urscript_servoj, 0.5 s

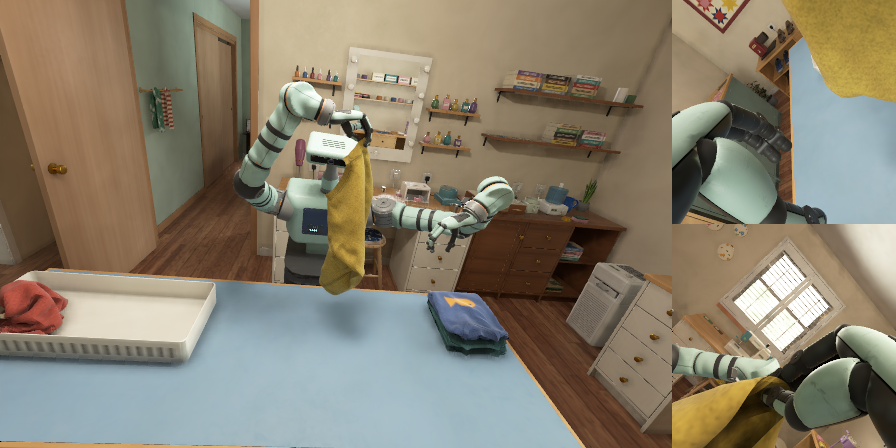R joints 124 35 -23 65 141 -94 19, 426 58 1391, -1 57 -82, -1 82 57, 0, tips 18 40 102, 18 47 106, 6 40 102. L joints 86 76 -26 79 159 -115 4, 530 289 1153, 5 -16 -99, -32 93 -17, 52, tips 12 -7 104, 18 -72 105, 3 -72 105. Torso joints 162. Base. Camera 1236 -79 1514, -91 10 -41, 6 99 11
servoj([2.1727, 0.6114, -0.4080, 1.1409, 2.4658, -1.6336, 0.3247]) # right
rq_move(255) # right
set_thumb([0.018, 0.040, 0.102]) # right
set_index([0.018, 0.047, 0.106]) # right
set_middle([0.006, 0.040, 0.102]) # right
servoj([1.5086, 1.3315, -0.4565, 1.3760, 2.7675, -2.0148, 0.0730]) # left
rq_move(91) # left
set_thumb([0.012, -0.007, 0.104]) # left
set_index([0.018, -0.072, 0.105]) # left
set_middle([0.003, -0.072, 0.105]) # left
set_torso([0.162])
set_base([0.000, 0.000, 0.0000])

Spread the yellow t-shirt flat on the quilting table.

set_thumb([0.019, 0.070, 0.081]) # right
set_index([0.015, 0.019, 0.090]) # right
set_middle([0.004, 0.033, 0.098]) # right
rq_move(90) # left
set_index([0.018, -0.071, 0.105]) # left
set_middle([0.003, -0.071, 0.105]) # left
set_base([0.000, 0.000, 0.0003])
